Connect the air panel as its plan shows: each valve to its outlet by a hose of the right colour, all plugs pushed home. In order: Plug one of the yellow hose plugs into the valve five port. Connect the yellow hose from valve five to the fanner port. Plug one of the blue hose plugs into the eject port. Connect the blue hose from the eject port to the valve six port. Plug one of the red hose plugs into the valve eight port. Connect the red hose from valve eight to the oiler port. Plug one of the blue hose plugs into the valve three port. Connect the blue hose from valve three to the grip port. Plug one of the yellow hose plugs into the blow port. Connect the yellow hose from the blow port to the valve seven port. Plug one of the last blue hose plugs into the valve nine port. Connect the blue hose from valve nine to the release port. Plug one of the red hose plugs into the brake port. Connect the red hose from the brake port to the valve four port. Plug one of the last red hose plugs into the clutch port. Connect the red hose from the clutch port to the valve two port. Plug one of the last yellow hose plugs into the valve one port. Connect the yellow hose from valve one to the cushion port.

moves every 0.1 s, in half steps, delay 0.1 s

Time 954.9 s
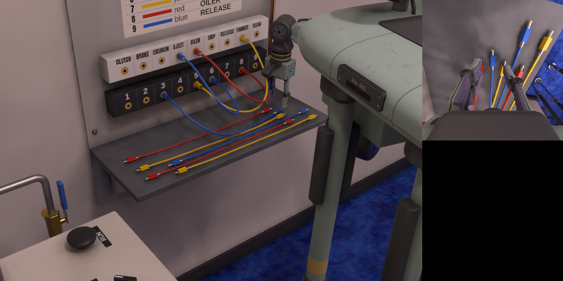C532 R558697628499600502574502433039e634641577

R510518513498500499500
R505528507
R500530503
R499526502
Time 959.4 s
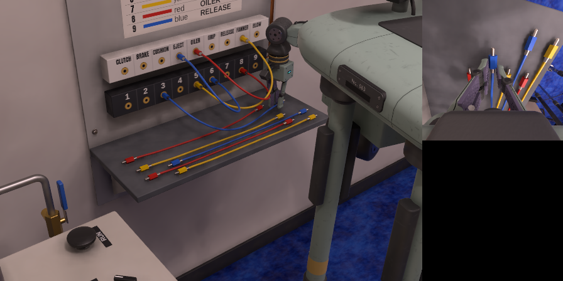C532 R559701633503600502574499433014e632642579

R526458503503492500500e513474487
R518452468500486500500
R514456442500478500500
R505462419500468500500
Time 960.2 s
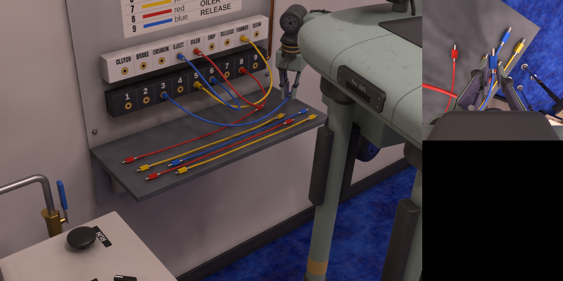C532 R565686616502600505590500457014e642635570

R469480405497462500500e506494492
R462478407498462499500
R458474412498462499500
R452466417499460502500
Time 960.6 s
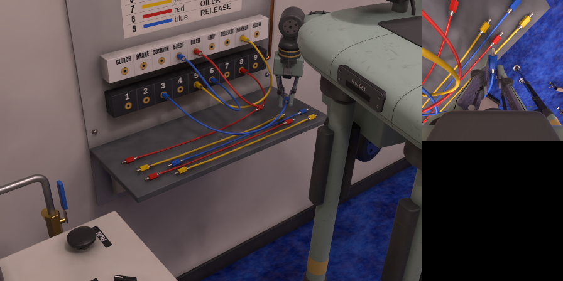C532 R559682597501600505599500483014e644633567

R446458427499462502500
R439446448498462499500e452468530
R436432471498462499500e438458532
R436422502497466500500
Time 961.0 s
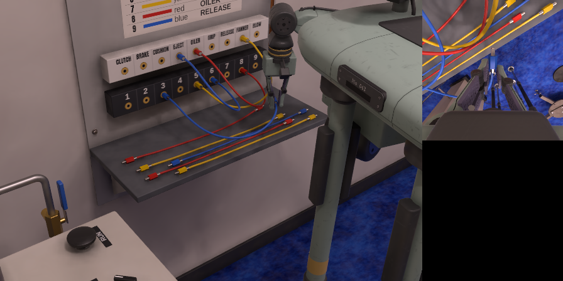C532 R549673582500600506599500510014e637628572

R439420527499472502500
R442426548500476500500
R442432561500478500500
R442440571500478500500
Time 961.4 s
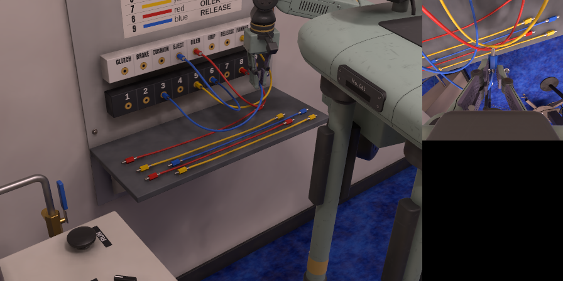C532 R536657586499600504595500532014e623621578

R442448577502478501500e428480519
R443456582502478501500e424482518
R443470585503478500500e424490518
R446496582503480500500e429502517
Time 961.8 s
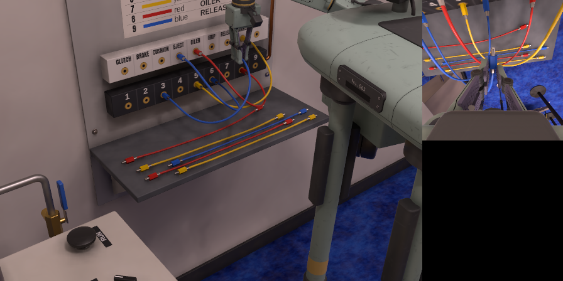C532 R524645602498600503588500547014e607618583

R448516576503482500500e436510515
R462528556502488501500
R475526537
R490518518
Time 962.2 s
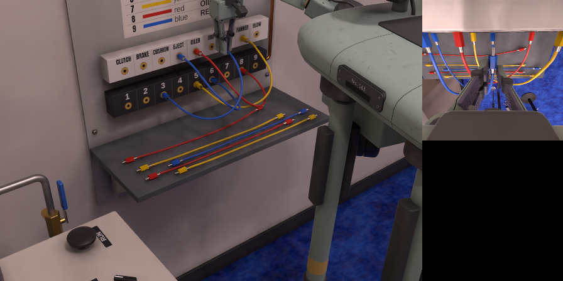C532 R514646616498600502582500557014e594619586

hold
hold
hold
R496502505500498500500
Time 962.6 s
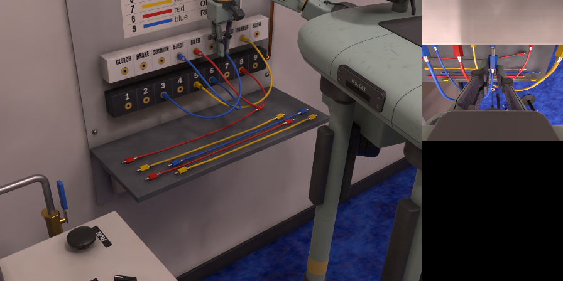C532 R513648619498600503582500558014e593620587

R494504508498496499500
R492502509498496499500
R494500508
R495500509
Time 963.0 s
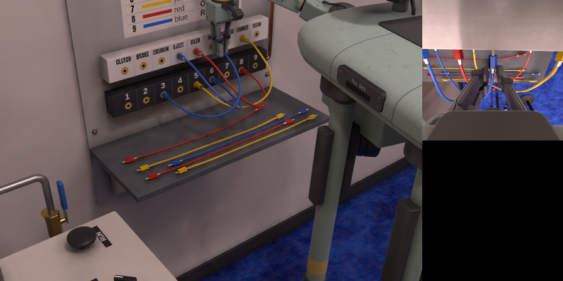C532 R512649620498600502580500559014e591621587

R496500507
R494500508
R492500509
R491500511502500501500
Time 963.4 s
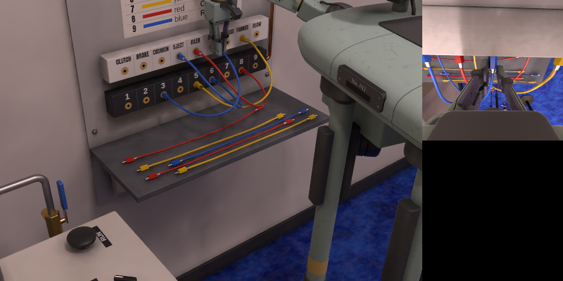C532 R511649621498600502580500560014e589621587

R490500515
R491500514
R490500515
R490500515
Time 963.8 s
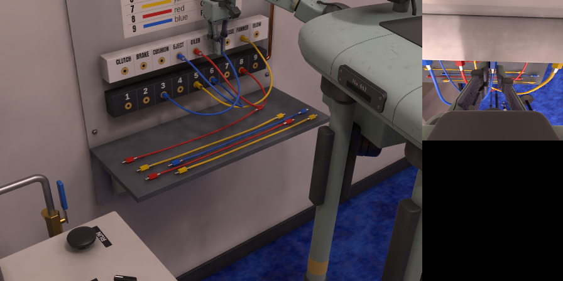C532 R510649622499600501580500560014e587621587

R489500514
hold
hold
hold
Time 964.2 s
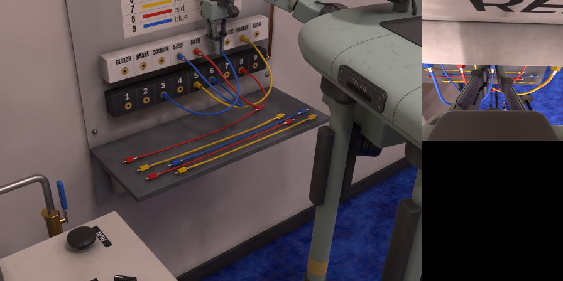C532 R509649623499600501580500560014e586621587

R496502505503500503516
R500500500502500501500
R501500498
hold
hold
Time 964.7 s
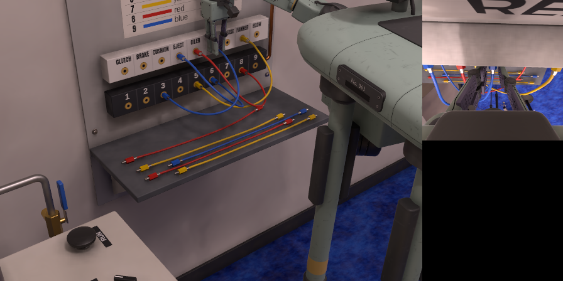C532 R509649623499600501580500560026e586621587

hold
hold
hold
R504482495
R512466489e508478491
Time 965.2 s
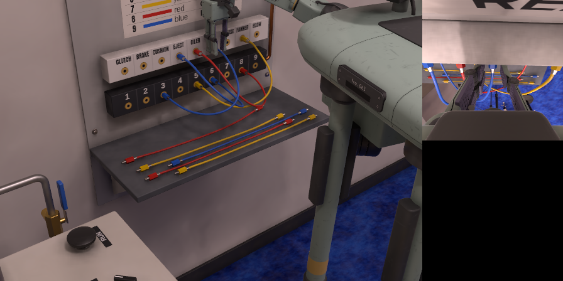C532 R509649623499600502580500560030e587621587

R533456478e530474488
R558460473e554480487
R585472482e578490486
R603486491500500500500e592502485
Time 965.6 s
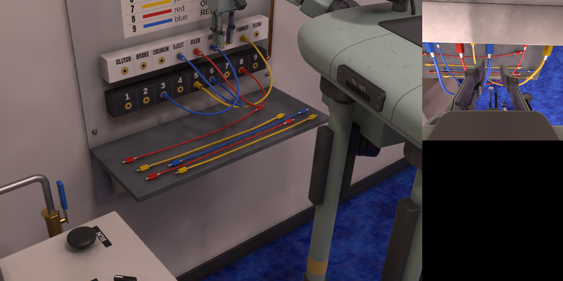C532 R516641619498600502580500560030e593617585

R611500500e599508480
R611510506e602498467
R611524513500502500500e597500463
R608536516e592518467
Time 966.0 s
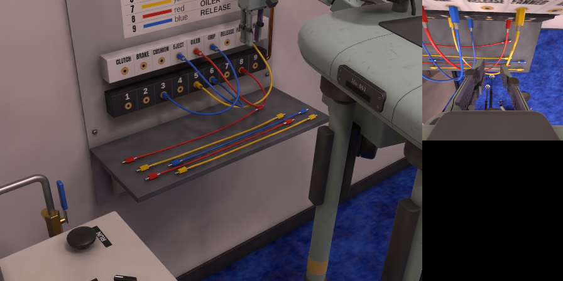C532 R538640619498600503580500560030e613617581

R597556517e581534473
R586570521e573520467
R570586521500500500500e562524471
R550592521e548538482
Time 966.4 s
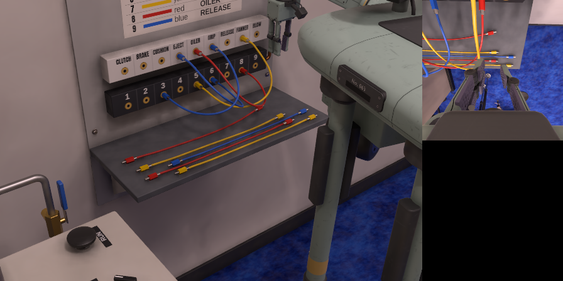C532 R558651622498600503581500559030e631621574

R535602521e536554494
R523608519500502500500e527556499
R511612514e520554501
R502608510502502501500
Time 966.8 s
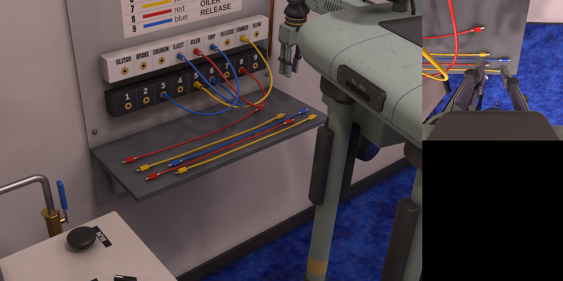C532 R567672627497600503581500559030e639631572

R495596503502508501500
R488580498502516501500
R487554494502526501500
R488534493500534500500e497506503
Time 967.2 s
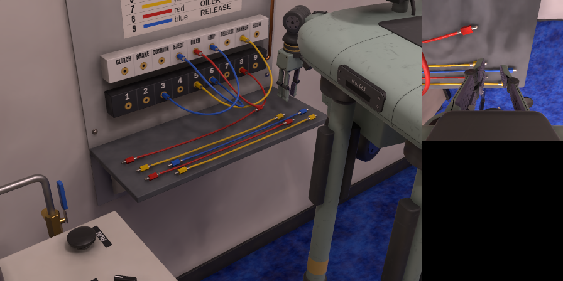C532 R566692628497600504584500554030e641641573

R491518492500540500500e500496500
R490512490500540500500e500498500
R490510490500540500500e500498500
R490508490499540502500
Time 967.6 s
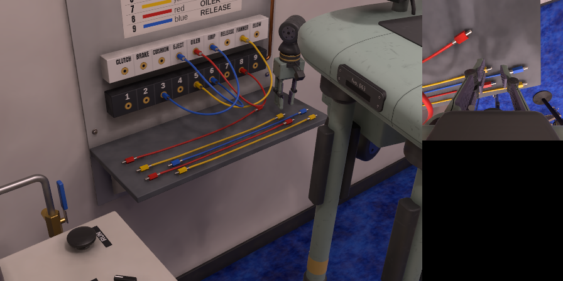C532 R564697626498600505595500530030e640642573

R492504491500538503500
R492504491500538503500
R492502491500540500500
R491502492500538500500e496490502
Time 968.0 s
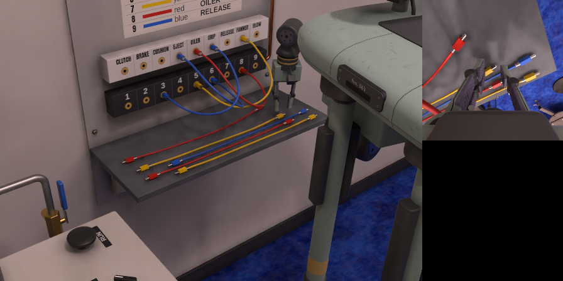C532 R562699624498600505600502502030e640642573

R492502491500538500500
R492502491499538502500
R492502491499538502500
R492502491502540501500
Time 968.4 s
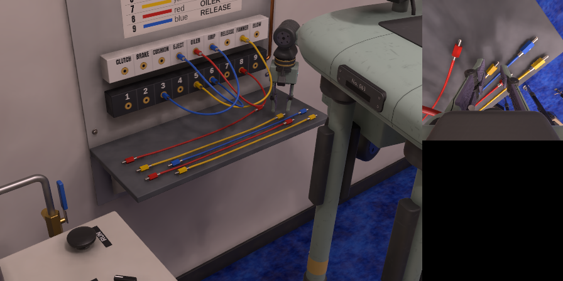C532 R560699622500600506596502473030e639640574

R492502491502540501500e497490500
R494500492500538500500
R494500492500538500500
R492502491500538500500
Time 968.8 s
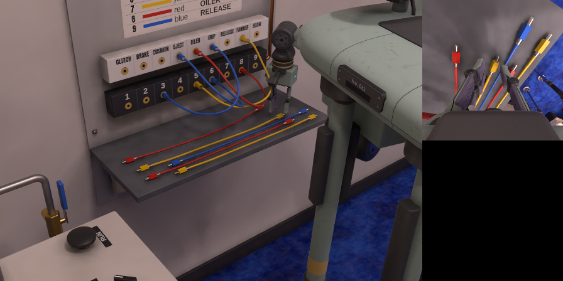C532 R559700620501600506585503447030e638639574

R492502491502538501500
R494500492502534501500
R494500492500526500500
R495500493500518500500e493488502
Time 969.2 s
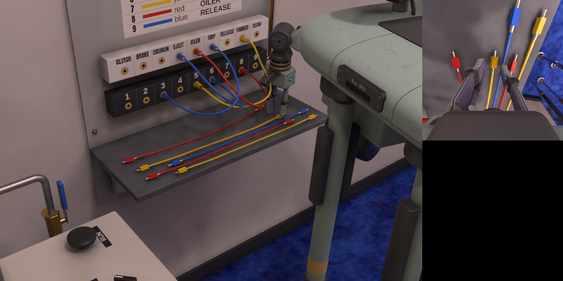C532 R557700619502600506568504427030e637639575

R495502496500510500500e497490500
R498500499e500498500
hold
hold
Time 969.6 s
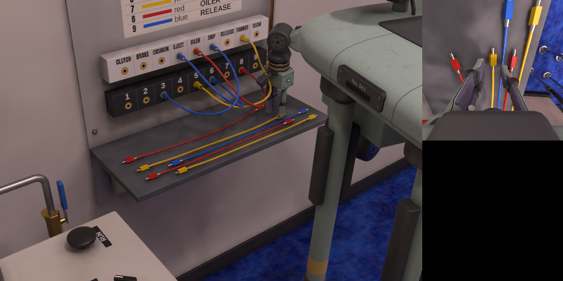C532 R556700618502600506561504421030e637637575

R499502502494500498489
R499506502488500496500
R497510503482498493500
R499512502481498492500
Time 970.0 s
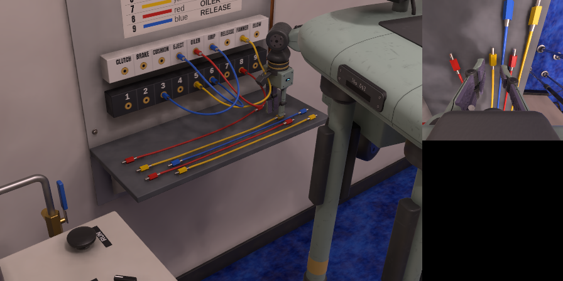C532 R556700618503600502562500421026e635638576

R499514502485500493500
R500514500489500494500
R500516500493500496500
R501516498
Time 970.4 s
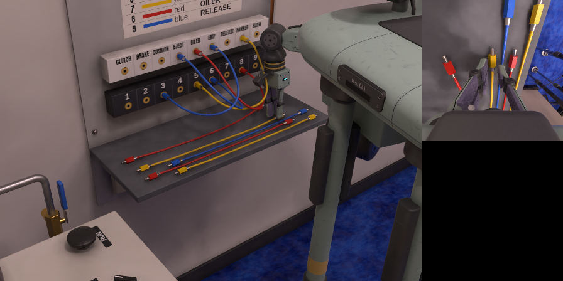C532 R556703618508599491562488422019e630640580

R501512498498500499500
hold
hold
R500500500500500500481
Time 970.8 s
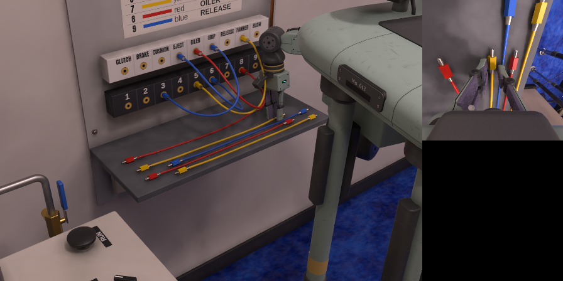C532 R556705618509599489562486423019e629641580

hold
hold
hold
hold
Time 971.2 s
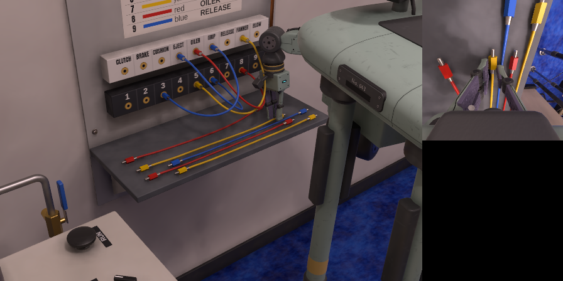C532 R556705618509599489562486423015e630641580

hold
hold
hold
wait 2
R499488502500496500500
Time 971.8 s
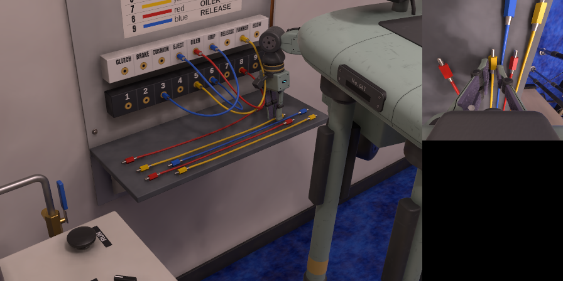C532 R556705618509599489562486423014e630641580

R502476501500490500500
R511472496502480501500e510480490
R523478491502472501500
R531486487502466501500
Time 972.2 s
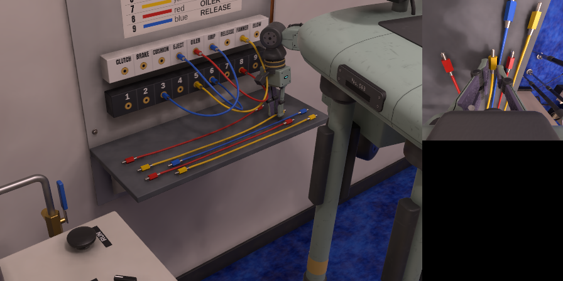C532 R557701617509599491569487429014e630639580

R533492485502462501500
R533494485503460503500
R529492487502462504500
R528486492500462503500
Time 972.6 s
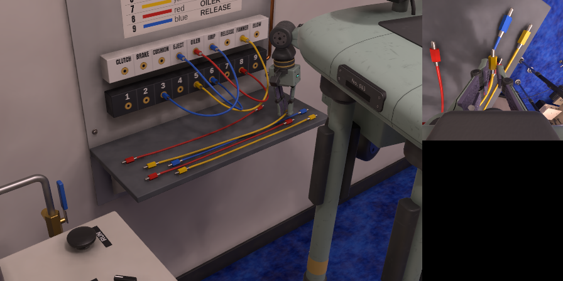C532 R564699615510599496586490450014e637638575

R525480495500462503500e522488479
R521474499502462501500e517486483
R515468504500462503500e514490486
R509470508500462503500
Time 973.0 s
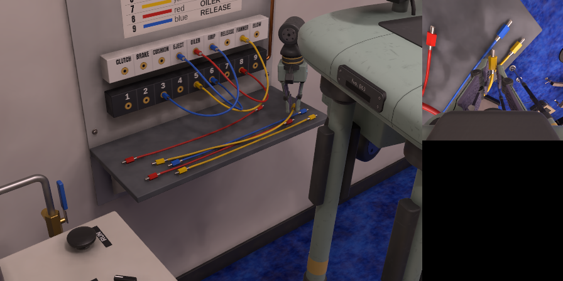C532 R569694614508600499597492476014e642637570

R508470509500462503500
R505468509500462503500
R504468511500462503500
R501468511500462503500
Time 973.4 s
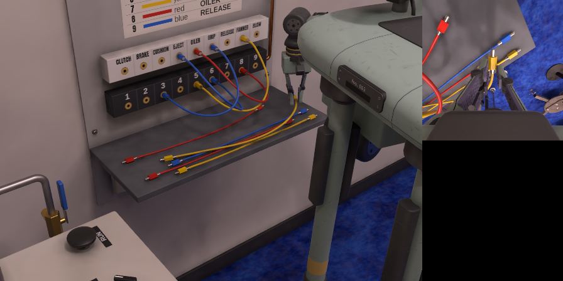C532 R570688616506600501600494503014e644637569

R500468513499462504500e501494498
R498470512499462504500e497490500
R497468513500462503500e496492502
R496468515500462503500e492478501
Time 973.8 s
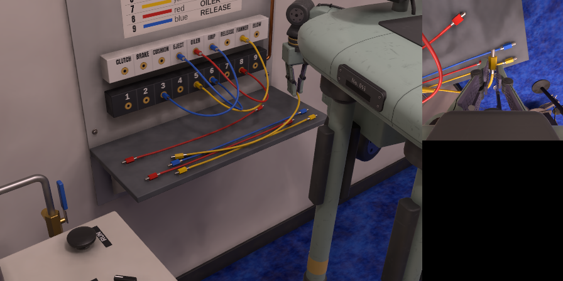C532 R570681618502600502595497531014e644635569

R495464516499464502500e487462500
R489454520497466503500e481462505
R481444526500470503500
R471428538500480503500
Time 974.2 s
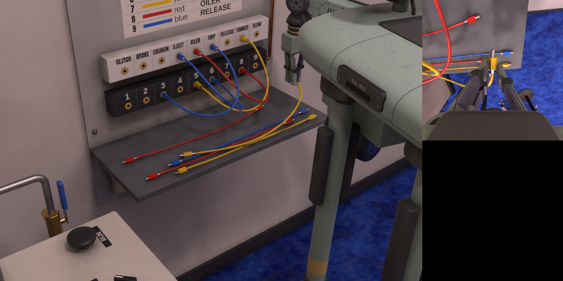C532 R569673622500600501584499554014e641630569

R463418545
R453414552e424454533
R449422554e418454531
R443438560e411466533
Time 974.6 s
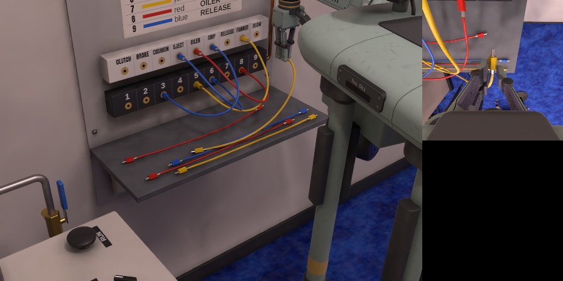C532 R560656632499600501581500559014e630623575

R445458564e408478533
R456480554
R471494538
R486500520
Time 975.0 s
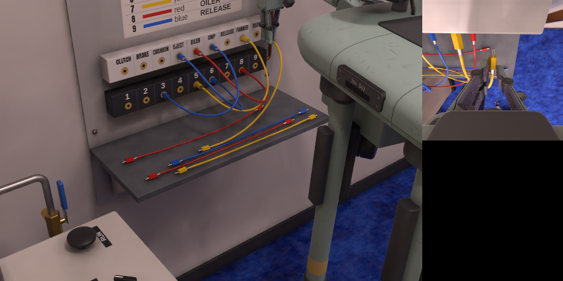C532 R550648643499600500581500559014e611618582

R496502507
hold
hold
R496502507500498500500
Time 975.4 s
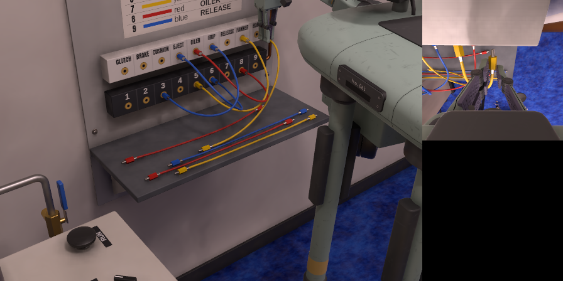C532 R549648645499600501581500558014e608618583

R493502512500496500500
R493502512
R494500511
R494500508
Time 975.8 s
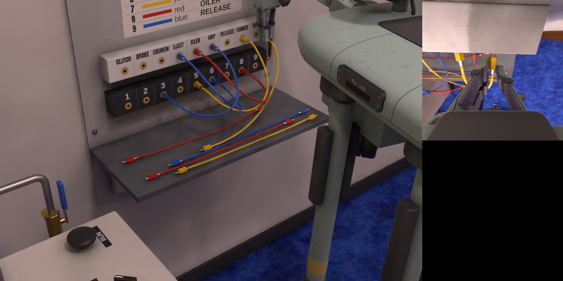C532 R548648647499600501580500560014e606618584

R494500508
R494500508
R494500511
R493500512
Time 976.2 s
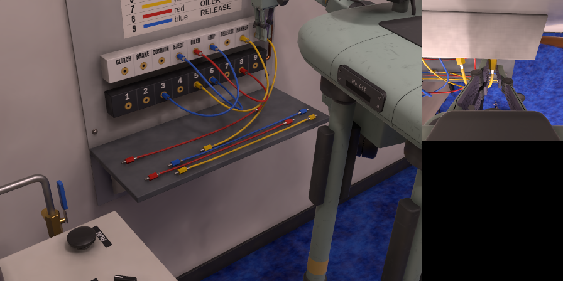C532 R547648648499600501580500560014e604619584

R491500514
R491500514
R490500515
R490502515
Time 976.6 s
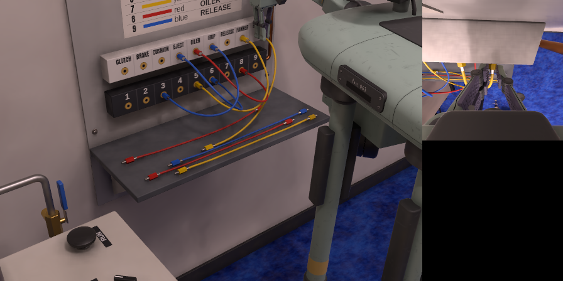C532 R546648649500600500580500560014e601619585

R489502517
hold
hold
hold
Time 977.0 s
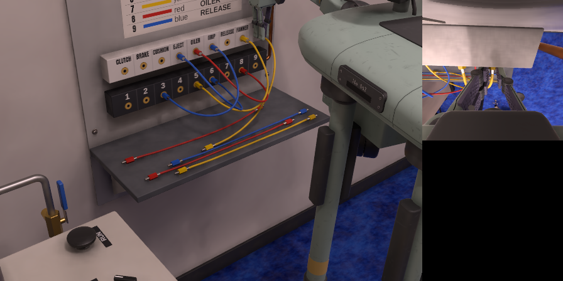C532 R546648650500600500580500560014e599619585

R498502506503500503516
R502502501502500501500
R501502498
hold
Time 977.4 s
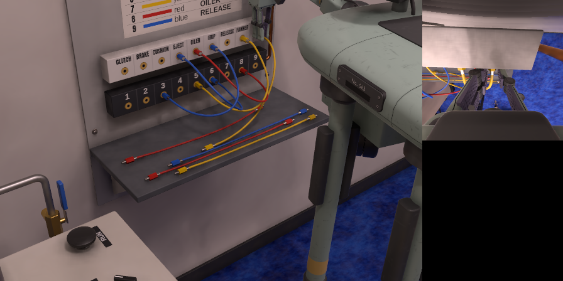C532 R546649650500600500580500560023e600619585

R501498498
hold
hold
hold
R504482495
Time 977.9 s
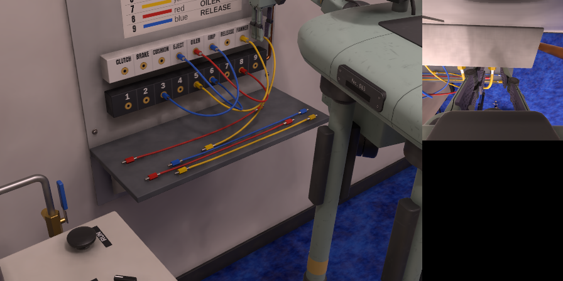C532 R546648650500600500580500560031e600619585

R509466486e506476489
R515456463e528470482
R518462440e551476475
R513478415502500501500e568484473
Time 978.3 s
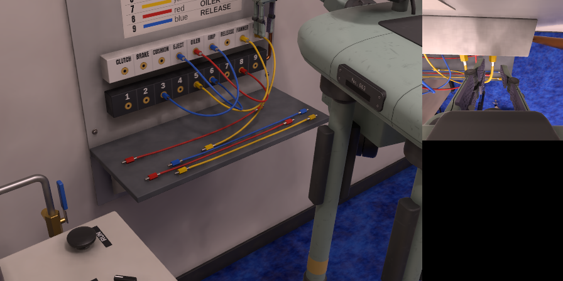C532 R547643647500600500580500560031e603615583

R504498400e575494471
R495514392e568500473
R491524392499502502500e559504476
R485532392e551508479
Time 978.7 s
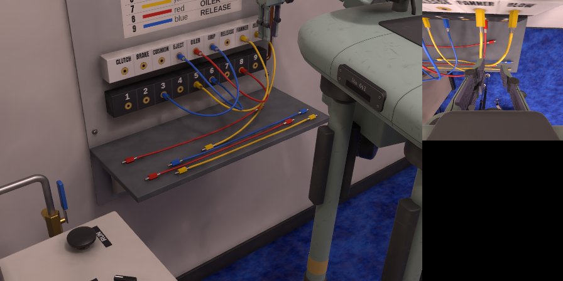C532 R549641627499600502580499560031e618613577

R484536396499500502500e544510481
R480540395499500502500e535510485
R478544397499500502500e527510489
R474548402499500502500e519508492
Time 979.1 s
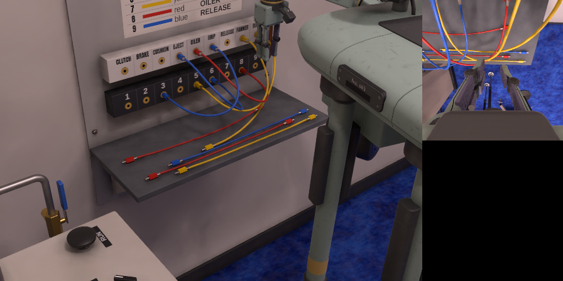C532 R545648606498600503580499559031e627614573

R472552405499500502500e511506496
R471556409500502503500
R467558411
R462564414e478524526
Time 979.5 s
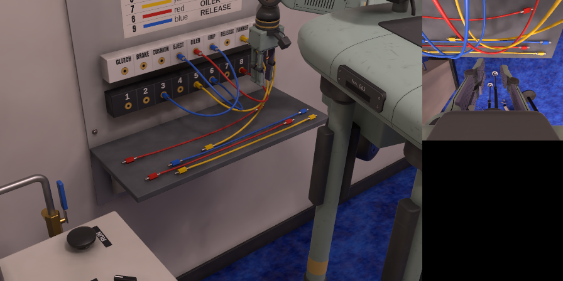C532 R540659586498600505581499559030e629615572

R459566420499500502500e466536539
R455570425500500503500
R453572431
R449576435500500503500
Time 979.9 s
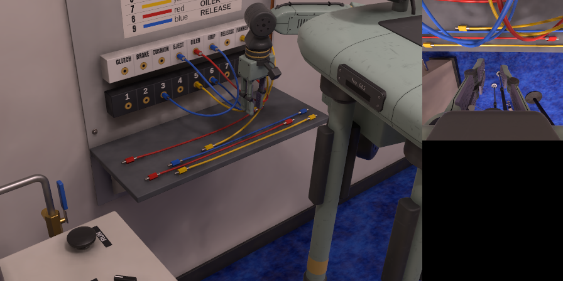C532 R532673569497600505581499558031e623620578

R446578443e427528539
R443578456500500503500e416548543
R440578472e416548537
R445562501502500501500
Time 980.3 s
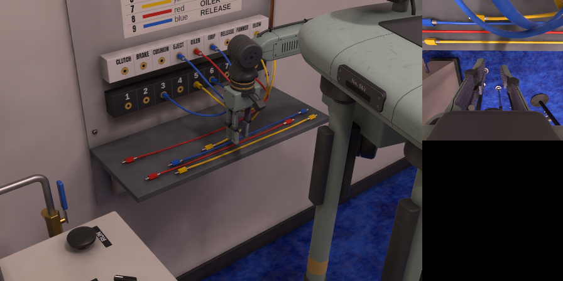C532 R521689558496600506581500558031e608625585

R456542526502498501500
R468522539500488503500
R479510542500474503500
R488502534500466503500
